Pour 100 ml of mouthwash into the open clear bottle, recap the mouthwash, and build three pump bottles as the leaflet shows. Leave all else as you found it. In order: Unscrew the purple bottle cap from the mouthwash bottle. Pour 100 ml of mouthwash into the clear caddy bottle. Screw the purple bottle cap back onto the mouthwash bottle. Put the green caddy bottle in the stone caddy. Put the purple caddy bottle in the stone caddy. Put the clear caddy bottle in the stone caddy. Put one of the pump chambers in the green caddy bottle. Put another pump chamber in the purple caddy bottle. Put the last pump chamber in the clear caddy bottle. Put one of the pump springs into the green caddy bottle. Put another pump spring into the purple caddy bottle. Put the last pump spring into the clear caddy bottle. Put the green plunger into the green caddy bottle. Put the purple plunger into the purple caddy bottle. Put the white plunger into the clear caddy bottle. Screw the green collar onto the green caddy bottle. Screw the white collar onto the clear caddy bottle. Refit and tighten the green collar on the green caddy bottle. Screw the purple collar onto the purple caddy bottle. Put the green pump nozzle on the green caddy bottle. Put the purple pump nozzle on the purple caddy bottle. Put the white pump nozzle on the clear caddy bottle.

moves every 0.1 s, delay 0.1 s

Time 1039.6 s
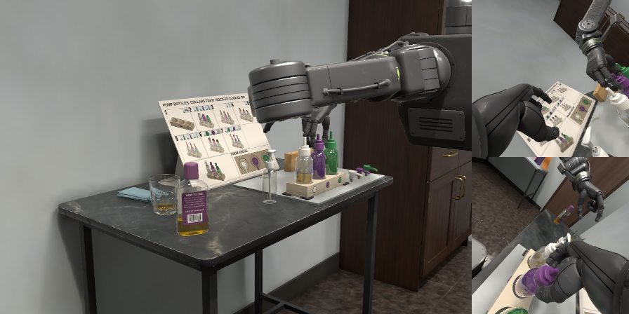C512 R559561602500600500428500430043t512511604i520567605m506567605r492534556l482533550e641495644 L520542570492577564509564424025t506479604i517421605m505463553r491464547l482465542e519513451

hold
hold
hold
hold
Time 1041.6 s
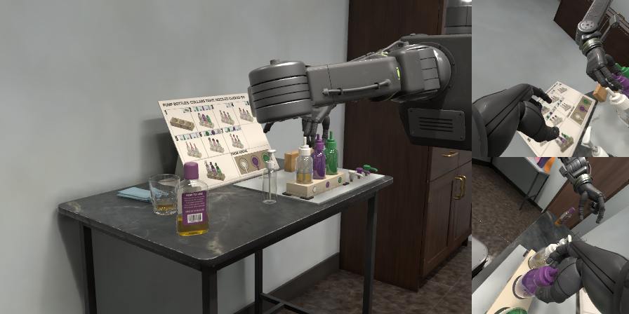C512 R559561602500600500429500430043t512511604i520567605m506567605r492534556l482533550e641496644 L520542570492577564509564424025t506479604i517421605m505463553r491464547l482465542e519513451

hold
hold
hold
hold
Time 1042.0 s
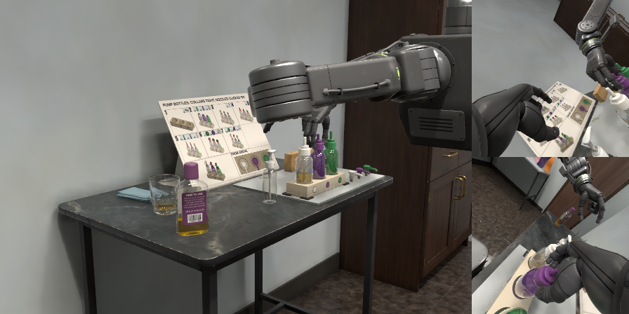C512 R559561602500600500429500430043t512511604i520567605m506567605r492534556l482533550e641496644 L520542570492577564509564424025t506479604i517421605m505463553r491464547l482465542e519513451

hold
hold
hold
hold
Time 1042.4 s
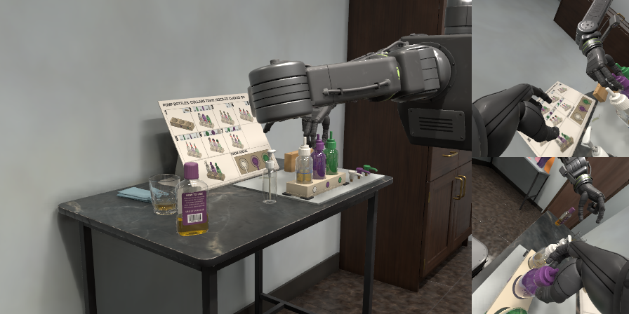C512 R559561602500600500429500430043t512511604i520567605m506567605r492534556l482533550e641496644 L520542570492577564509564424025t506479604i517421605m505463553r491464547l482465542e519513451

hold
hold
hold
hold
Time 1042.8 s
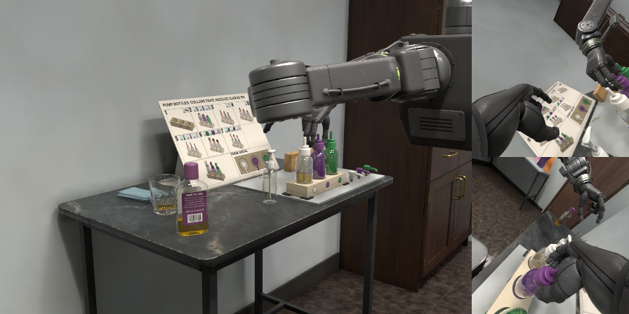C512 R559561602500600500429500430043t512511604i520567605m506567605r492534556l482533550e641496644 L520542570492577564509564424025t506479604i517421605m505463553r491464547l482465542e519513451

hold
hold
hold
hold
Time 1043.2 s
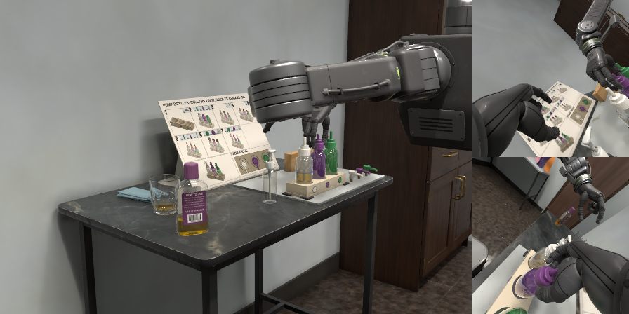C512 R559561602500600500429500430043t512511604i520567605m506567605r492534556l482533550e641496644 L520542570492577564509564424025t506479604i517421605m505463553r491464547l482465542e519513451

Rt500501500i500499500m500499500
Rt500507500i500493500m500495500
Rt500505500i500495500
Rt500505500i500495500m500495500
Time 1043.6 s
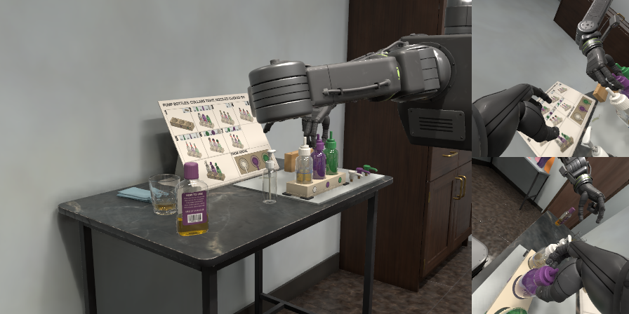C512 R559561602500600500429500430035t512516605i520562605m506563605r492534556l482533550e641496644 L520542570492577564509564424025t506479604i517421605m505463553r491464547l482465542e519513451

R501500500t500504500i500495500m500495500
R501502500t500504500m500495500
R501504500t500501500
R502505499500501501500t502520495i499491498m499491497r500500499l500500499
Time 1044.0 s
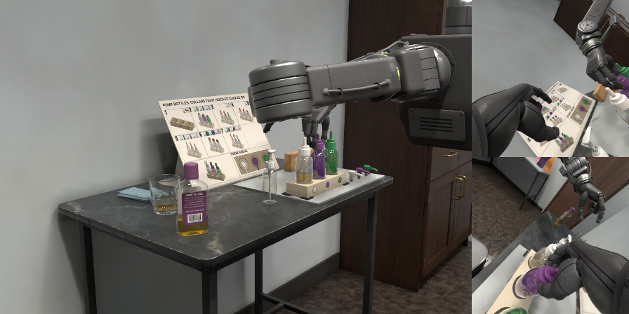C512 R559561602500600500429500430029t512517605i520559606m506559605r492534556l482533550e641496644 L520542570492577564509564424025t506479604i517421605m505463553r491464547l482465542e519513451

R501505499500510501500t505539482i498481493m499483492r500500497l500500498
R501504500500521500500t507548471i497476489m499478488
R501503500500533500500t507544476i497478491m499479490l501500498
R502503499500542499500t506542478r500500498l501500498e502488498
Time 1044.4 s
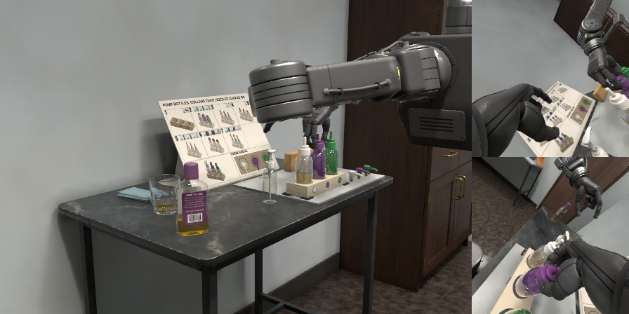C512 R559562602500600500417500444024t512521604i522557605m503558604r492534553l482533548e641492644 L520542570492577564509564424025t506479604i517421605m505463553r491464547l482465542e519513451

R502503499500550500500t505537482i496481493m501481492r500500498e503507502
R501503501500557501500t504530488i496484495m503485495r500500498l500500498
R500502502500563502500t504522493i497489497m503489497r500500498l500500498
R499502501500566503500t504515496i498492498m502492498r500500498e471514497
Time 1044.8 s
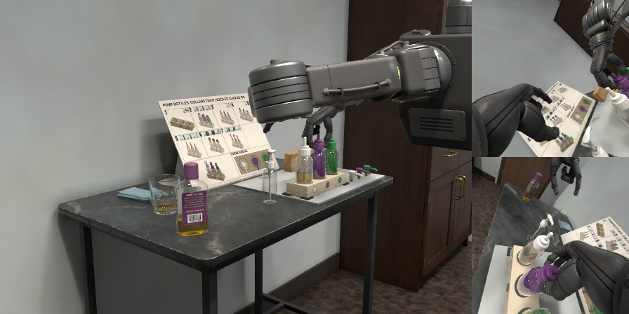C512 R560562602502600500400502498025t511520604i520557605m504558605r492534551l483533546e641494644 L520542570492577564509564424025t506479604i517421605m505463553r491464547l482465542e519513451

R499502500500567503500t503511498i498494499m501494499r500500498l500500498e454496488
R500503500500567502500t502509498i499495499m501496499r500500498l500501498e440473476
R500503500501566501500t502507499i499496500r500501498l500501499e432455463
R501503500501566500500t503512498i499495499m501495499e431447451
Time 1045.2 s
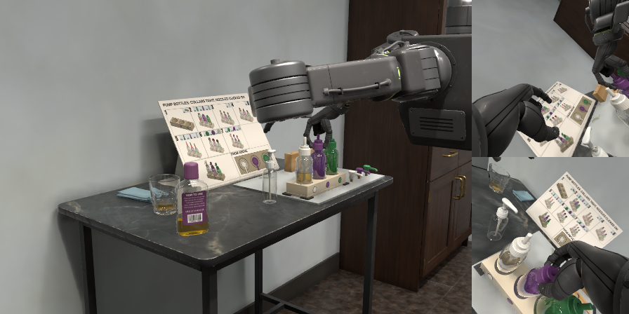C512 R559562602500600498424501565027t511519604i520557605m505558605r492534548l482533544e625489639 L520542570492577564509564424025t506479604i517421605m505463553r491464547l482465542e519513451

R502502500502566500500t504520495i498490498m500491498r499502500l500501500e434446440
R502502501502566500500t506533488i498485495m500486495e441450433
R502502501502556500500t506536484i497482494m499483493e454462440
R501501501502537500500t506534485r500501499
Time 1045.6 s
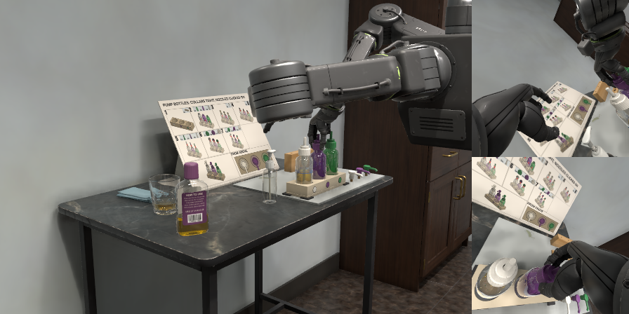C512 R559563602500600499484501599025t511520604i520557605m506558605r491536548l482534544e607473620 L520542570492577564509564424025t506479604i517421605m505463553r491464547l482465542e519513451

R501501501t506532487i497484495m499485494l500501499
Rt505529489i498485495m500486495
Rt504523493i499488497m500489497
Rt503517496i499491498m501492498
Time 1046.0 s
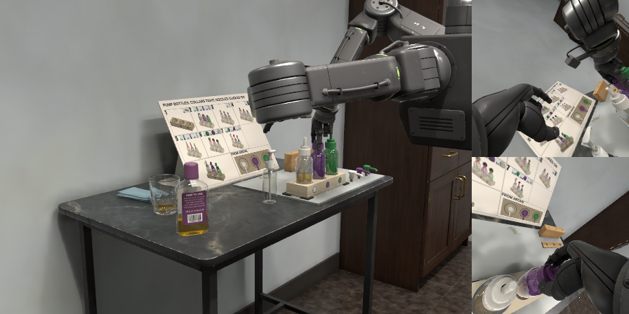C512 R559563602500600500500500600025t513520604i519558605m505558605r491536547l482535543e604470615 L520542570492577564509564424025t506479604i517421605m505463553r491464547l482465542e519513451

Rt502512497i499493498m501494498
Rt501508499i499495499m501496499
R502498500t500504500i500498500m500498500e500496496
R502494500t500501500i500501500m499500500e502491494
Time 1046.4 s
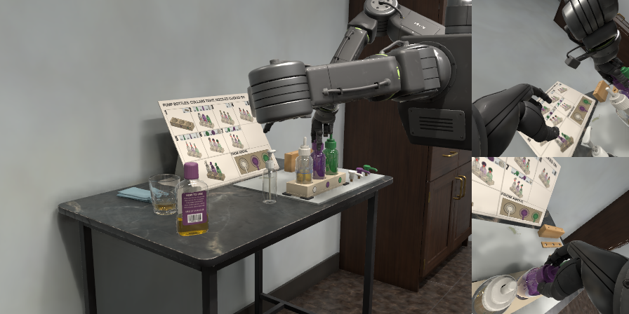C512 R559562602500600500500500600028t513518605i520558606m505558605r491536547l482535543e604470614 L520542570492577564509564424025t506479604i517421605m505463553r491464547l482465542e519513451

R502493500500495500500t500501500i500501500m499501500e504490495
R501495500500488500500t500500499i500502500m499502500e506491499
R501497500500472500500t500499499i500502500m500503500e513491506
R501499500500456500500t500496500i500504500m500505500e524499523
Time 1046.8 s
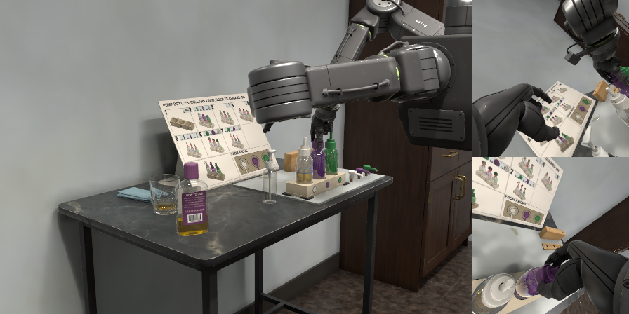C512 R559561602500600500488500599031t513517604i520560606m504560605r491536547l482535543e606467614 L520542570492577564509564424025t506479604i517421605m505463553r491464547l482465542e519513451

R501499500500443500500t500492500i500508500m501508500r500500503l500500502e537507538
R502499500500437500500t500494500i500506500m501505500r500498505l500498504e547518549
R502499499500435500500t500497500r500497504l501497504e557534557
R502499499500434501500r500498504l501498504e563543556
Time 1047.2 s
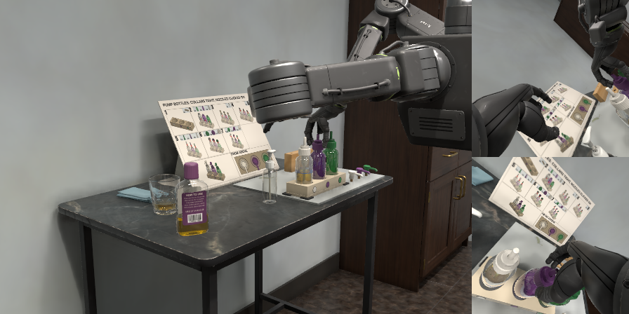C512 R559561602501600500430501572044t513511604i520567606m505567605r492534551l482533546e618471627 L520542570492577564509564424025t506479604i517421605m505463553r491464547l482465542e519513451

R502500500500434501500t500501500r500499504l500500502e564545548
R502500501500434501500r500501503l500500502e557538535
R502500501500437501500r500500502e546531524
R502499501499441502500l500500501e531517513
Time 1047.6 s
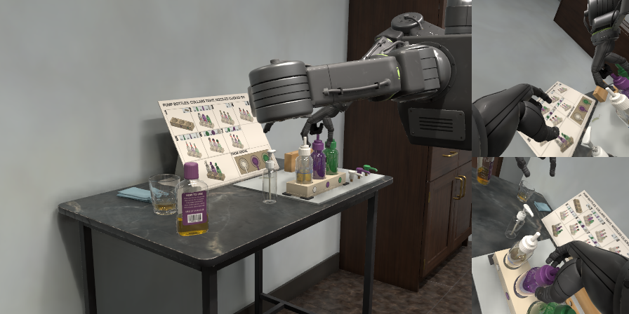C512 R560561602503600501400503507043t513511604i520567606m505567605r492534555l482533549e636483640 L520542570492577564509564424025t506479604i517421605m505463553r491464547l482465542e519513451

R500498501499445502500l500500501e517511507
R499498501499448502500e512523509
R498498500499450502500e505538510
R499498500498448502500
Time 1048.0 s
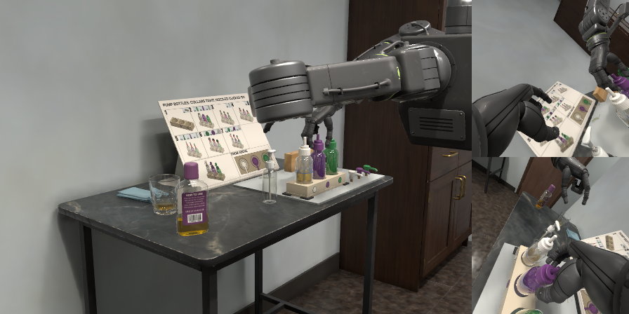C512 R559561602501600502413502450043t513511604i520567606m505567605r492534556l482533550e641490643 L520542570492577564509564424025t506479604i517421605m505463553r491464547l482465542e519513451

R501499500498442501500
R502499499498437501500
R502499498498434500500e464525494
R501499498498446500500
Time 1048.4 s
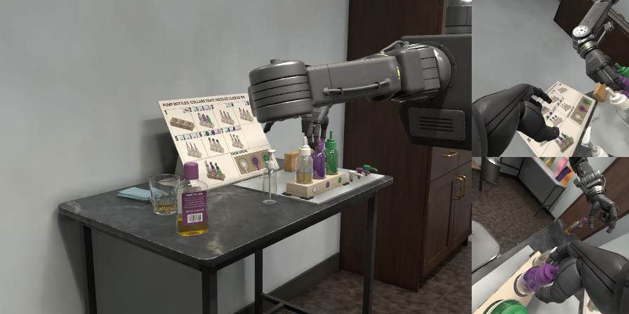C512 R560561602500600501462502408043t513511604i520567606m505567605r492534556l482533550e635502644 L520542570492577564509564424025t506479604i517421605m505463553r491464547l482465542e519513451

R500498498498466500500
R501499499499484500500
hold
hold
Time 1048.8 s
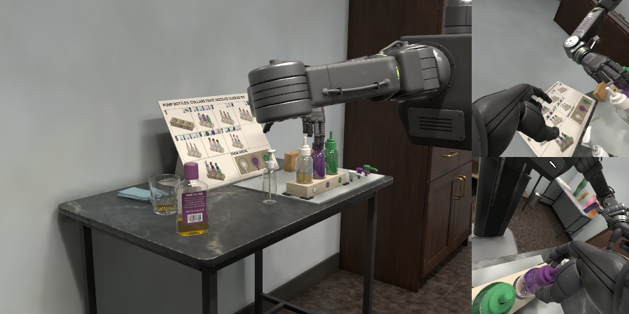C512 R559561602500600500490500400043t513511604i520567606m505567605r492534556l482533550e629504642 L520542570492577564509564424025t506479604i517421605m505463553r491464547l482465542e519513451

hold
hold
hold
hold
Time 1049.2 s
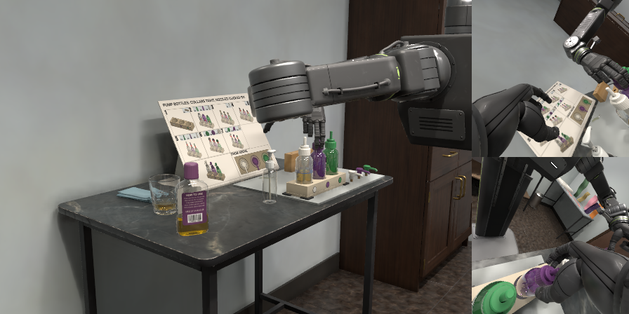C512 R559561602500600500491500400043t513511604i520567606m505567605r492534556l482533550e629504642 L520542570492577564509564424025t506479604i517421605m505463553r491464547l482465542e519513451

hold
hold
hold
hold
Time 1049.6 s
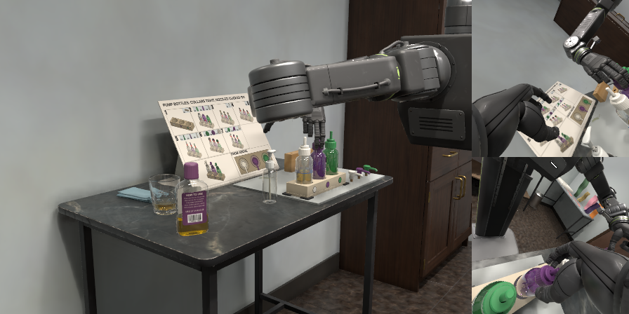C512 R559561602500600500491500400043t513511604i520567606m505567605r492534556l482533550e629504642 L520542570492577564509564424025t506479604i517421605m505463553r491464547l482465542e519513451

hold
hold
hold
hold
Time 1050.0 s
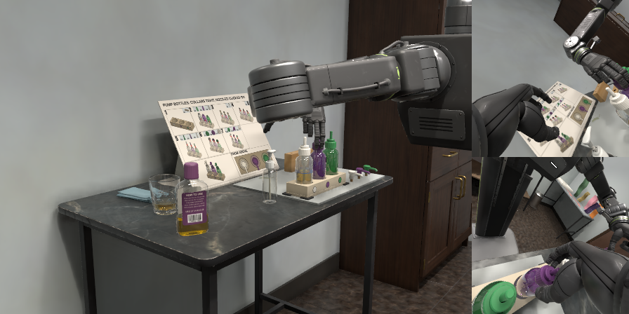C512 R559561602500600500491500400043t513511604i520567606m505567605r492534556l482533550e629504642 L520542570492577564509564424025t506479604i517421605m505463553r491464547l482465542e519513451

hold
hold
hold
hold
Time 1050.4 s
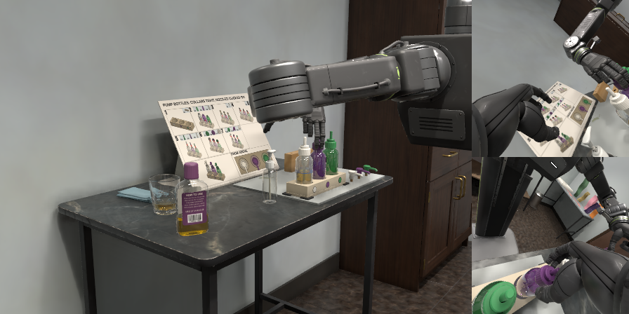C512 R559561602500600500491500400043t513511604i520567606m505567605r492534556l482533550e629504642 L520542570492577564509564424025t506479604i517421605m505463553r491464547l482465542e519513451

hold
hold
hold
hold
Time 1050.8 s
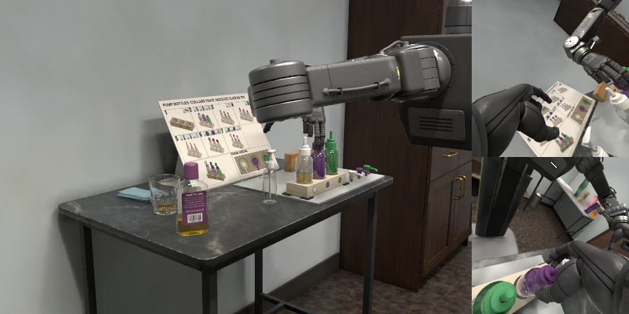C512 R559561602500600500491500400043t513511604i520567606m505567605r492534556l482533550e629504642 L520542570492577564509564424025t506479604i517421605m505463553r491464547l482465542e519513451

hold
hold
hold
hold
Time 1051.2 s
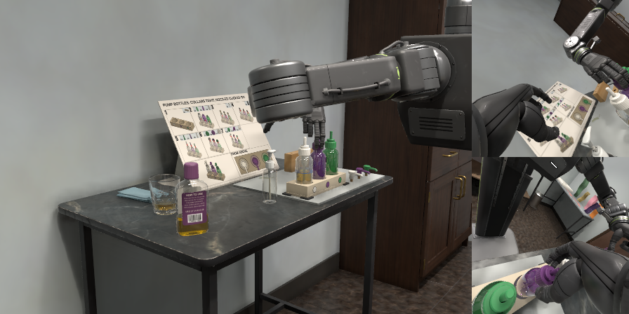C512 R559561602500600500491500400043t513511604i520567606m505567605r492534556l482533550e629504642 L520542570492577564509564424025t506479604i517421605m505463553r491464547l482465542e519513451

hold
hold
hold
hold
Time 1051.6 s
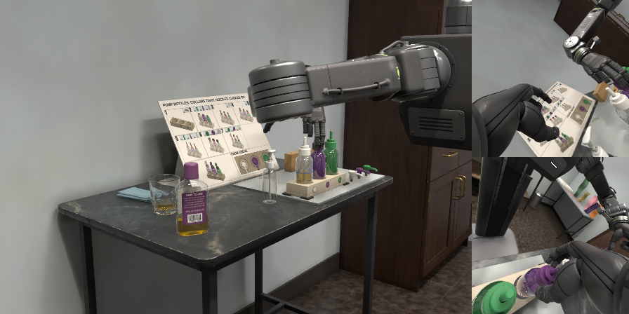C512 R559561602500600500491500400043t513511604i520567606m505567605r492534556l482533550e629504642 L520542570492577564509564424025t506479604i517421605m505463553r491464547l482465542e519513451

hold
hold
hold
hold
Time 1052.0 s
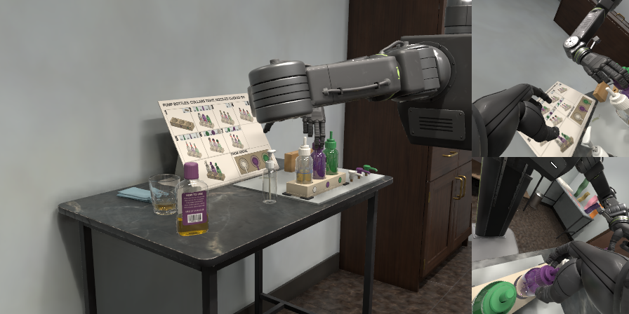C512 R559561602500600500491500400043t513511604i520567606m505567605r492534556l482533550e629504642 L520542570492577564509564424025t506479604i517421605m505463553r491464547l482465542e519513451

hold
hold
hold
hold
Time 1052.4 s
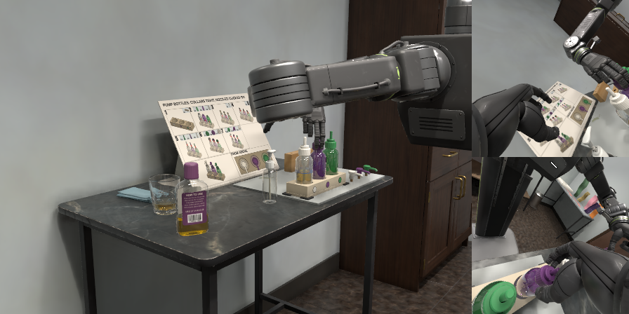C512 R559561602500600500491500400043t513511604i520567606m505567605r492534556l482533550e629504642 L520542570492577564509564424025t506479604i517421605m505463553r491464547l482465542e519513451

hold
hold
hold
hold
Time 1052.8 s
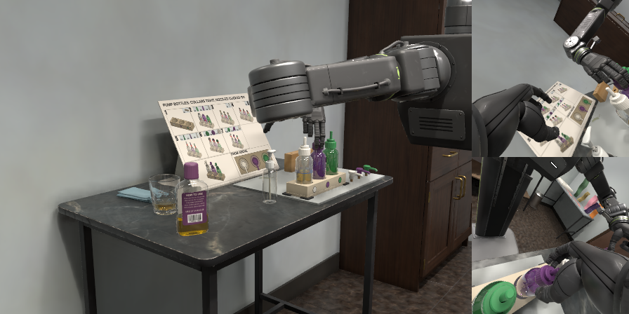C512 R559561602500600500491500400043t513511604i520567606m505567605r492534556l482533550e629504642 L520542570492577564509564424025t506479604i517421605m505463553r491464547l482465542e519513451

hold
hold
hold
hold
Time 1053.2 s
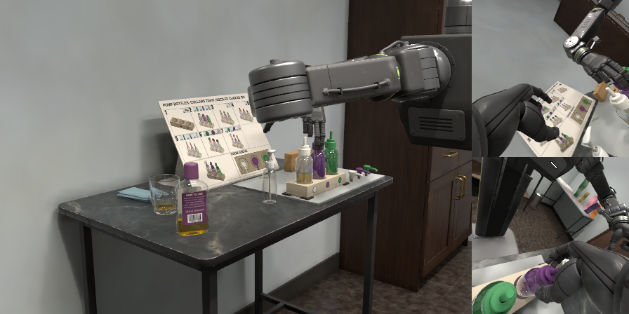C512 R559561602500600500491500400043t513511604i520567606m505567605r492534556l482533550e629504642 L520542570492577564509564424025t506479604i517421605m505463553r491464547l482465542e519513451

hold
hold
hold
hold
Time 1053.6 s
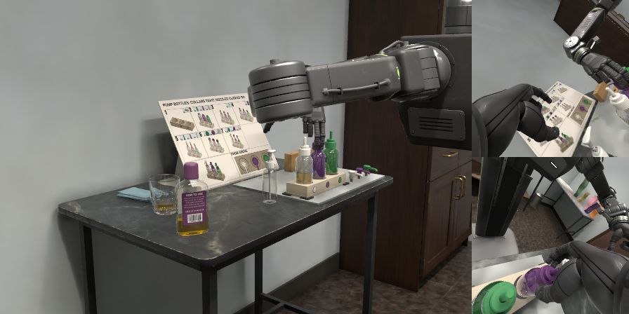C512 R559561602500600500491500400043t513511604i520567606m505567605r492534556l482533550e629504642 L520542570492577564509564424025t506479604i517421605m505463553r491464547l482465542e519513451

hold
hold
hold
hold
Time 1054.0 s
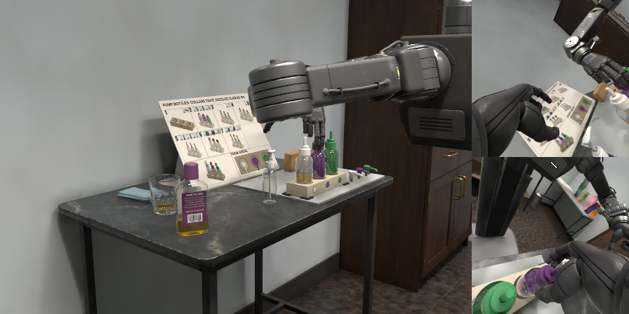C512 R559561602500600500491500400043t513511604i520567606m505567605r492534556l482533550e629504642 L520542570492577564509564424025t506479604i517421605m505463553r491464547l482465542e519513451

hold
hold
hold
hold
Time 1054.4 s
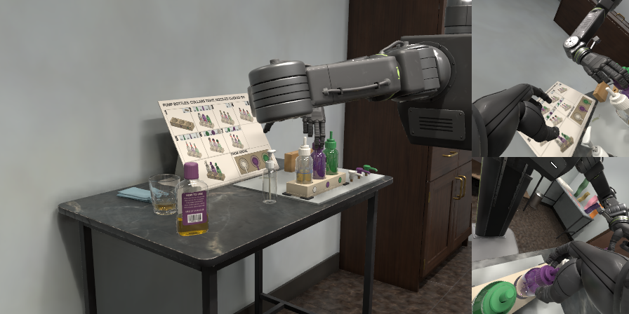C512 R559561602500600500491500400043t513511604i520567606m505567605r492534556l482533550e629504642 L520542570492577564509564424025t506479604i517421605m505463553r491464547l482465542e519513451

hold
hold
hold
hold
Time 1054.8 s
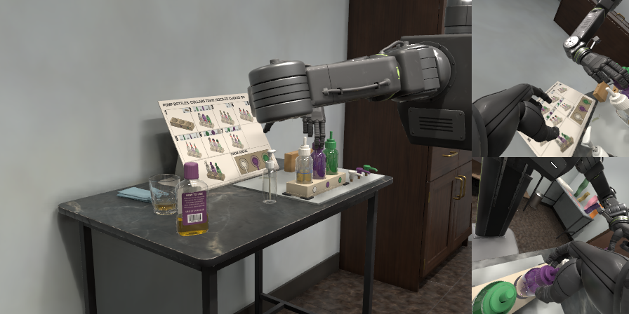C512 R559561602500600500491500400043t513511604i520567606m505567605r492534556l482533550e629504642 L520542570492577564509564424025t506479604i517421605m505463553r491464547l482465542e519513451

hold
hold
hold
hold
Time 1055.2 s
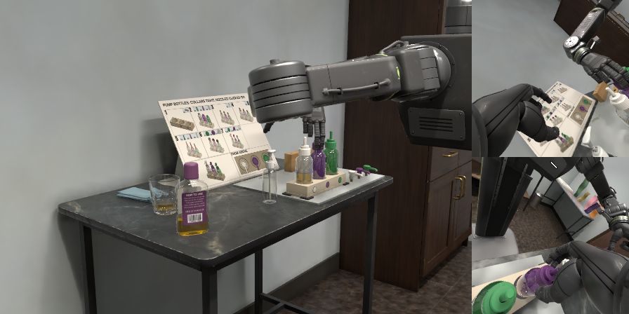C512 R559561602500600500491500400043t513511604i520567606m505567605r492534556l482533550e629504642 L520542570492577564509564424025t506479604i517421605m505463553r491464547l482465542e519513451

hold
hold
hold
hold
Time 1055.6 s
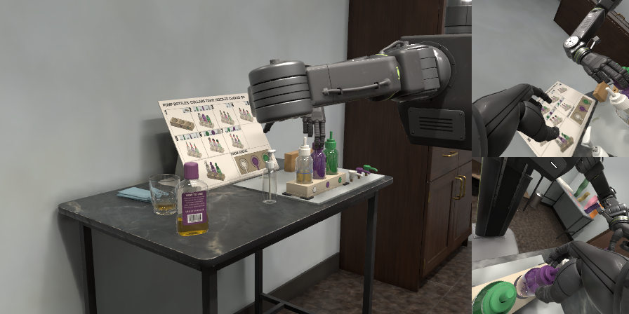C512 R559561602500600500491500400043t513511604i520567606m505567605r492534556l482533550e629504642 L520542570492577564509564424025t506479604i517421605m505463553r491464547l482465542e519513451

hold
hold
hold
hold
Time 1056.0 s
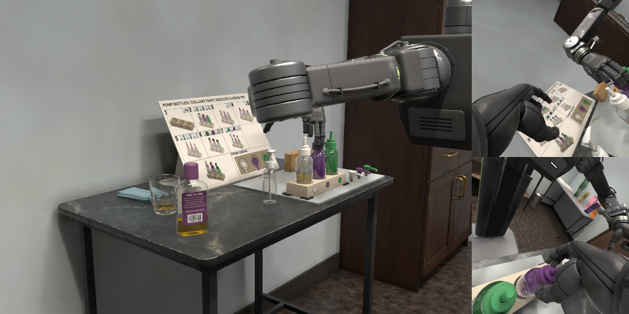C512 R559561602500600500491500400043t513511604i520567606m505567605r492534556l482533550e629504642 L520542570492577564509564424025t506479604i517421605m505463553r491464547l482465542e519513451

hold
hold
hold
hold
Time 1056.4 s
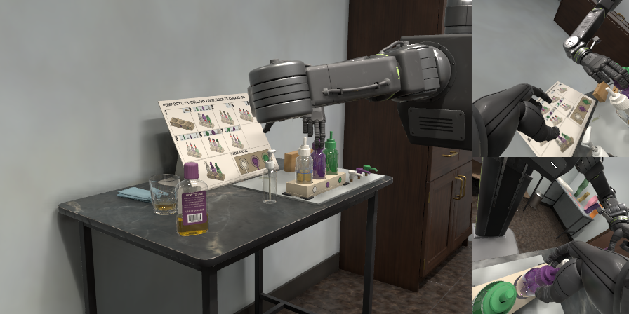C512 R559561602500600500491500400043t513511604i520567606m505567605r492534556l482533550e629504642 L520542570492577564509564424025t506479604i517421605m505463553r491464547l482465542e519513451

hold
hold
hold
hold
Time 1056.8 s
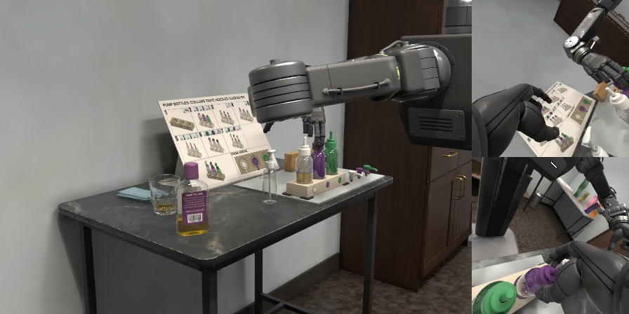C512 R559561602500600500491500400043t513511604i520567606m505567605r492534556l482533550e629504642 L520542570492577564509564424025t506479604i517421605m505463553r491464547l482465542e519513451

hold
hold
hold
hold
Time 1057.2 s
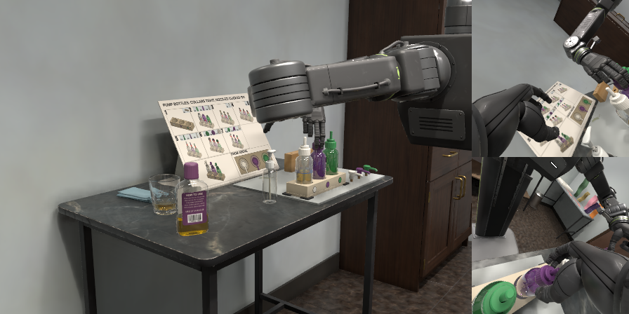C512 R559561602500600500491500400043t513511604i520567606m505567605r492534556l482533550e629504642 L520542570492577564509564424025t506479604i517421605m505463553r491464547l482465542e519513451

hold
hold
hold
hold
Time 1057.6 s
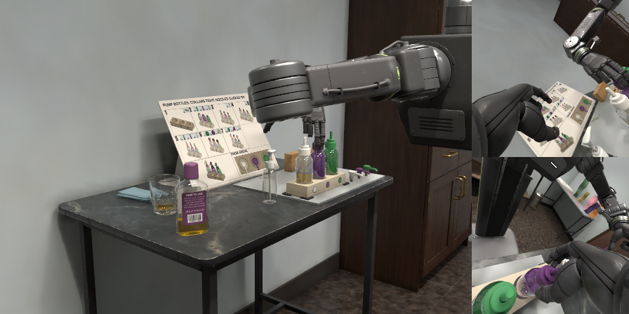C512 R559561602500600500491500400043t513511604i520567606m505567605r492534556l482533550e629504642 L520542570492577564509564424025t506479604i517421605m505463553r491464547l482465542e519513451

hold
hold
hold
hold
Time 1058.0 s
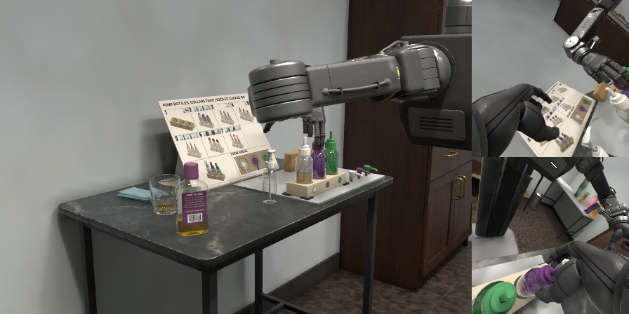C512 R559561602500600500491500400043t513511604i520567606m505567605r492534556l482533550e629504642 L520542570492577564509564424025t506479604i517421605m505463553r491464547l482465542e519513451

hold
R500499499
R500500499500499501500
R500500499500495501500e494499498
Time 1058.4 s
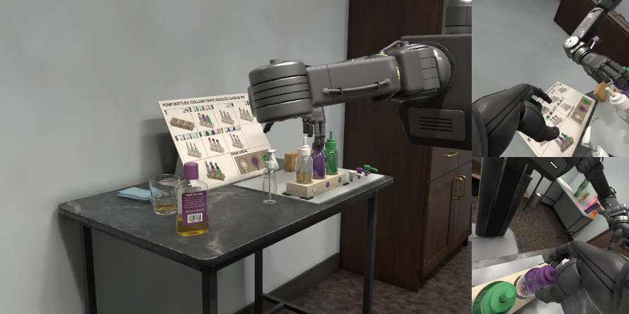C512 R559561602500600500491500400043t513511604i520567606m505567605r492534556l482533550e629504642 L520542570492577564509564424025t506479604i517421605m505463553r491464547l482465542e519513451

R501500499500488500500
R502500499500475500500e479497492
R502500499500462500500e465487485
R501500499500453500500e456468476
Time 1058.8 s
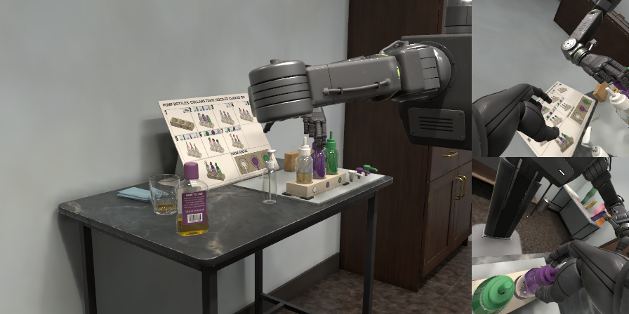C512 R559561602500600500513500401043t513511604i520567606m505567605r492534556l482533550e624503640 L520542570492577564509564424025t506479604i517421605m505463553r491464547l482465542e519513451

R501498499500451500500e449449465
R501497500501464500500e460454468
R501497501501479500500
hold
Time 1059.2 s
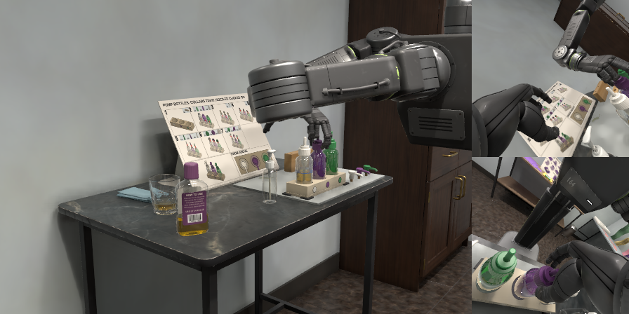C512 R559561601500600500554500416043t513511604i520567606m505567605r492534556l482533550e611490631 L520542570492577564509564424025t506479604i517421605m505463553r491464547l482465542e519513451

hold
hold
hold
hold
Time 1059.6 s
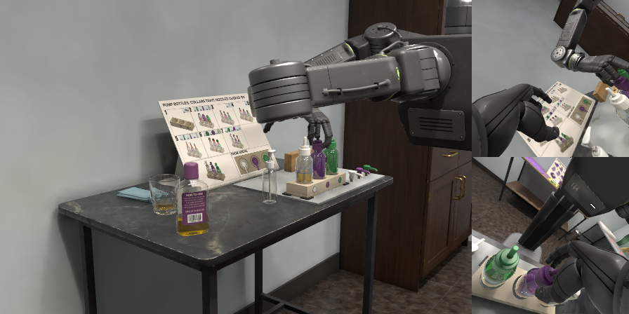C512 R559561602500600500556500417043t513511604i520567606m505567605r492534556l482533550e611489630 L520542570492577564509564424025t506479604i517421605m505463553r491464547l482465542e519513451

hold
hold
hold
hold
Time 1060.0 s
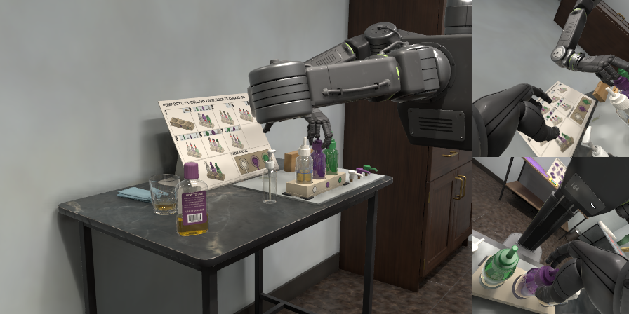C512 R559561602500600500556500417043t513511604i520567606m505567605r492534556l482533550e611489630 L520542570492577564509564424025t506479604i517421605m505463553r491464547l482465542e519513451

hold
hold
hold
hold
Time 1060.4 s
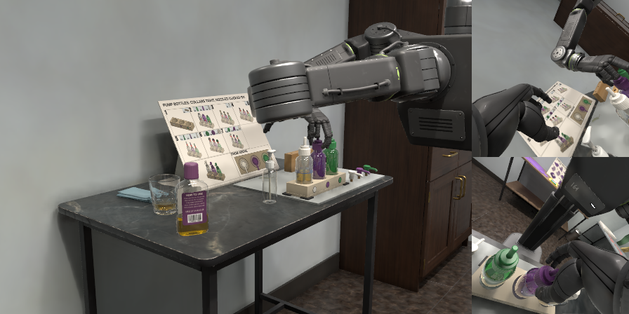C512 R559561602500600500556500417043t513511604i520567606m505567605r492534556l482533550e611489630 L520542570492577564509564424025t506479604i517421605m505463553r491464547l482465542e519513451

hold
hold
hold
hold
